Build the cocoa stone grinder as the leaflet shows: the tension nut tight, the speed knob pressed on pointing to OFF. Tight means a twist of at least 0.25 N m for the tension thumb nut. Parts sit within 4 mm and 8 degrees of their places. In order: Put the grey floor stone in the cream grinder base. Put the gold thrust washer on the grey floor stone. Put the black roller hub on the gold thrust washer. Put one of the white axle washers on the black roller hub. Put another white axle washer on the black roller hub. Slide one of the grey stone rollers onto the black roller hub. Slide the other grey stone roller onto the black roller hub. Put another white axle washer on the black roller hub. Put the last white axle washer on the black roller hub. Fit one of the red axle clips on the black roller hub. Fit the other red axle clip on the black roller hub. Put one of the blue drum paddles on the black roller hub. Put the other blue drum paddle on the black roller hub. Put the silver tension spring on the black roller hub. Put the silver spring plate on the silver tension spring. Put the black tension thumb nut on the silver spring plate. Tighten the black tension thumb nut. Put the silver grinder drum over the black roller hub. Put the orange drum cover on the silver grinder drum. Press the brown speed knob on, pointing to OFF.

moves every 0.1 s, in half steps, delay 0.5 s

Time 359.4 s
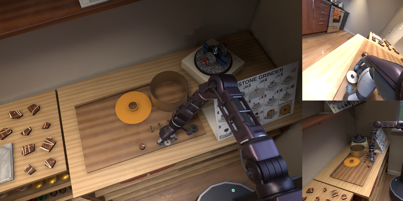C562 R500785340504597475405496469027t513513590i514567591m505537562r492534556l483533550e551686360

Rt501499501
Rm501500502
Rt500504500i500495500m500500501
Rt500505500
hold
Ri500495500
R503510497
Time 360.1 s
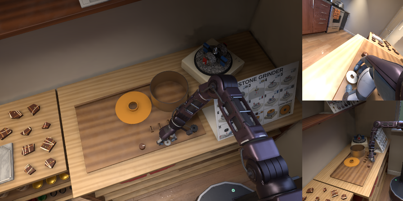C562 R500785340504597475405495468027t513512590i514567591m505536562r492534556l483533550e551686360

R503506497i501496500
R503494497t500496500i501496500
R503478497t500497500i500500501
R502462496t500503499i500498499m500501499r500500499l500500499
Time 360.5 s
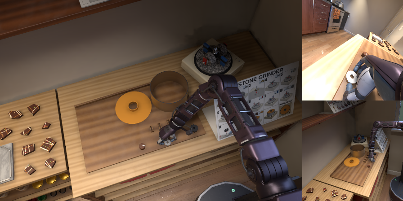C562 R500785340504597475405495468020t514516590i514562591m505536562r492534556l483533550e551686360

R501454494t500508499i500495498m501500497r500500497l500500498
R501462494t501511498i501492497
Rt501504500i501496501m500500501r500500501l500500501
Rt501502501i500497502
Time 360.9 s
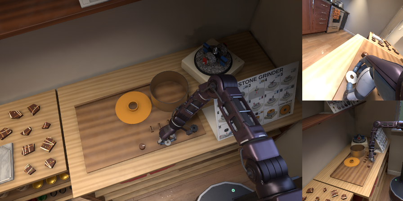C562 R500785340504597475405496469018t514516591i514558591m505536562r492534556l483533550e551685360

Ri500498502
Rt500502501i500496501
Rt500504500i501495500
Rt500505500i501495500
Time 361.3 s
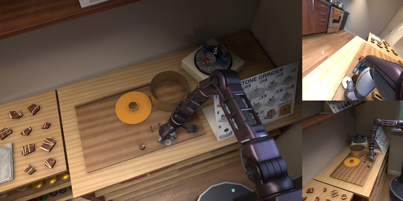C562 R500777339505597475405497469011t514521590i515553590m505536560r492534554l483533549e552678360

Ri501495500
Rt500503500i500495500
Rt500503500
R501496498t500495500i499510500
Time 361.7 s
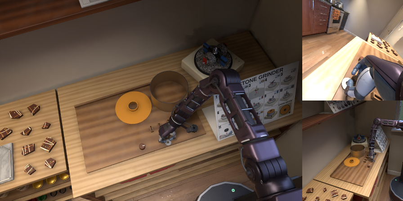C562 R500776339505597475405497469007t515524590i515551592m505536562r492534556l482533550e552678360

R503486499t498484500i497523499
R503478499t498483500
R502484496i498514499
hold
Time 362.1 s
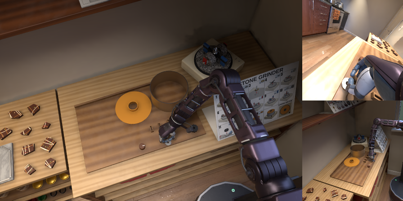C562 R500776339505597475405497469000t515529591i516544592m505537562r492534556l482533550e552678360

R499498497
hold
hold
R509500493500494500500
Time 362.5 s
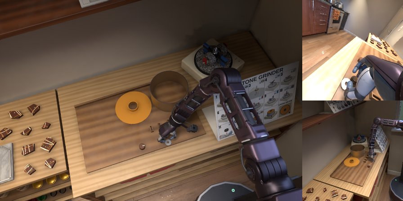C562 R500775340505597475405497469014t514520591i514557592m505537562r492534556l482533550e552675359

R522500483500484500500
R533500473500472500500
R540500467500464500500
R545498465500462500500
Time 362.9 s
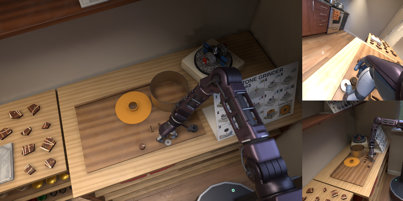C562 R500773339505597475405497469027t513512591i513566591m505537562r492534556l482533550e552675359

R548498464500462500500
R549498462500460500500
R549500462498460499500
R548500464499460497500
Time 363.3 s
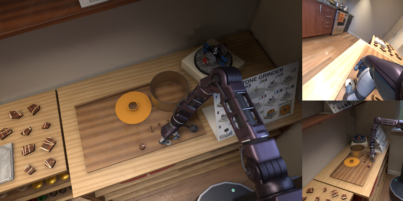C562 R504773337507597476409497459027t513512591i513566591m505537562r492534556l482533550e552674359

R550500465501460498500
R544498469500466500500
R536498472500472500500
R524498480500480500500
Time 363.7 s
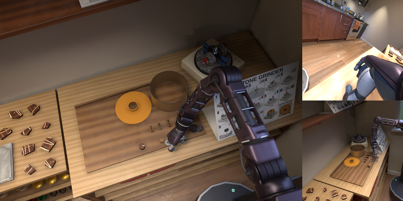C562 R514773330513597479423496436027t513512591i513566591m505537562r492534556l482533550e551672359

hold
hold
hold
B501500499
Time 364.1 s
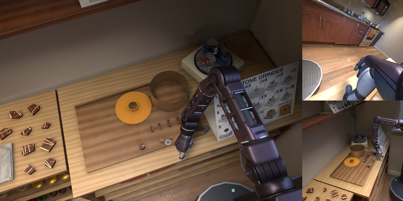C562 R524773324519597483443497418027t513512591i513566591m505537562r492534556l482533550e549671358

B508497495
B521492488
R494502498 B535488481
B545484476
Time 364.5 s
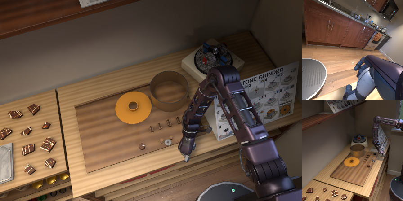C562 R527773322520597485451497413027t513512591i513566591m505537562r492534556l482533550e549670358

B552481472
B555480470
B553481470
B547483473
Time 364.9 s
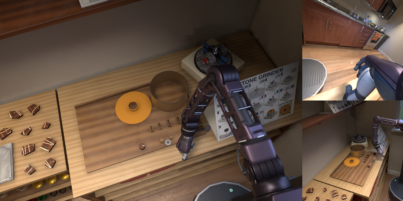C562 R523773324520597484449496414027t513512591i513566591m505537562r492534556l482533550e546670359

B536487479
R505498497500500500500 B524492487
B511496494
hold
